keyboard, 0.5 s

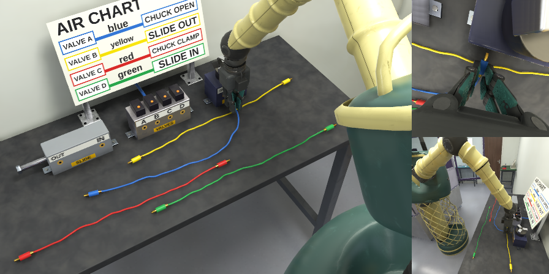R 70 1079 1099, 0 100 0, 87 0 49, 12. Base. Camera 1131, -1 75 66, 100 2 0

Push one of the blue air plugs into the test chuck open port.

> a2 r2 w4 x12
